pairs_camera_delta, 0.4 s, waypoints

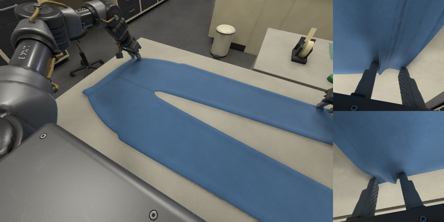R 645 -13 618, 22 27 94, -86 -40 32, 35. L -166 -296 839, 21 26 94, -86 -40 30, 35. Base. Head 30 52. Camera 495, 0 -62 -79

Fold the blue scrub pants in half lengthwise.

R: position x=-5 y=+0 z=+5 rotation rx=-0.1 ry=-0.5 rz=+0.4 grip=-10 | L: position x=+6 y=+5 z=+2 rotation rx=-0.6 ry=+0.1 rz=+0.0 grip=-10
